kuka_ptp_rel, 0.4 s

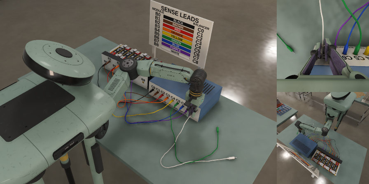R joints -20 104 84 93 -105 -95 -77, 690 -254 71, 0 0 -100, -3 100 0, 10. Torso joints 564. Base. Camera -272 -708 1138, 56 49 -67, 66 -75 0

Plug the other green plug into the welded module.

GRIP(22.2)
